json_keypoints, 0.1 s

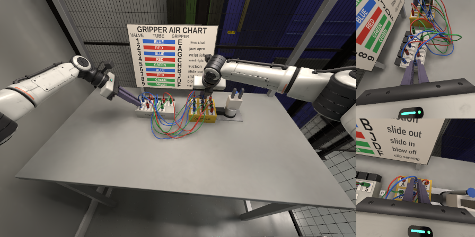R 691 -151 948, 53 -5 -85, -11 -99 -1, 13. L 653 187 947, 15 -61 -78, -97 -23 0, 13. Camera 150 -2 1359, 68 -2 -73, -3 -100 0
{"right": {"points": [627.9, -145.2, 1050.1, 693.1, -135.2, 948.5, 689.6, -167.5, 948.3]}, "left": {"points": [635.6, 259.7, 1041.2, 637.6, 183.0, 947.4, 669.3, 190.6, 947.5]}}

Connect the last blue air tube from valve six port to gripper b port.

{"right": {"points": [626.9, -145.2, 1038.1, 691.4, -141.3, 936.5, 689.3, -161.2, 936.4]}, "left": {"points": [635.5, 259.7, 1029.1, 643.7, 184.5, 935.4, 663.1, 189.2, 935.5]}}
